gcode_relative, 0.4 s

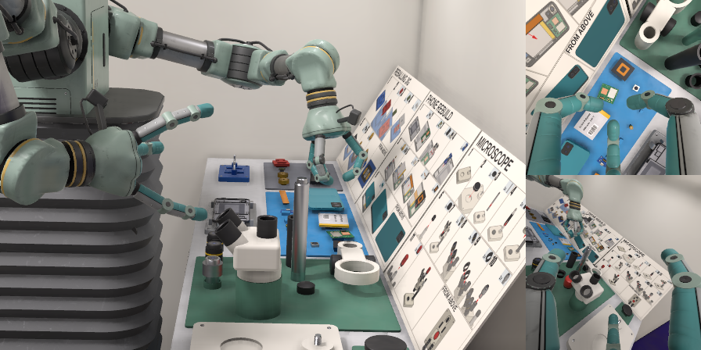R 284 -423 1029, 82 57 -7, 57 -82 3, 142, tips 0 -82 147, 71 41 147, -71 41 147. L 550 30 876, 17 -29 -94, -47 -86 18, 35, tips 0 29 135, 21 -12 132, -20 -12 132. Base. Camera 348 -1605 1313, 4 97 -25, 100 -3 3

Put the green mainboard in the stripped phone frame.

T2 G91 G1 X10.6 Y-0.8 Z-35.0 A10.7 B6.8 C6.2 S33.9
T2 M100 (thumb) 0.0 -3.5 -1.8
T2 M100 (index) 5.8 -3.8 3.2
T2 M100 (middle) -6.4 -3.8 3.2
